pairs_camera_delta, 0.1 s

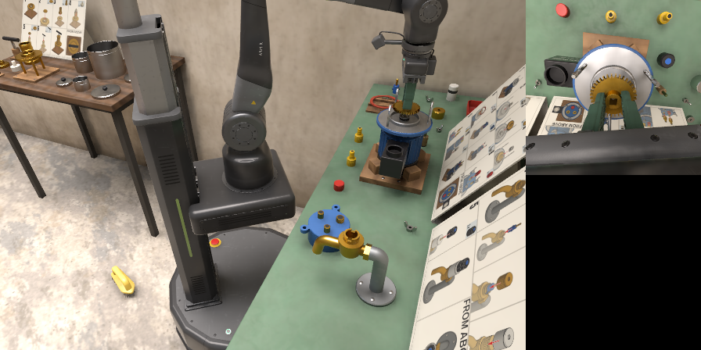R 355 -181 992, 6 79 61, 24 -61 76, 21. Base. Camera 1459, -6 -79 -61

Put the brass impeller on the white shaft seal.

position x=+1 y=+4 z=+3 grip=-11 | base forward=+0 left=+0 turn_left=+0.0
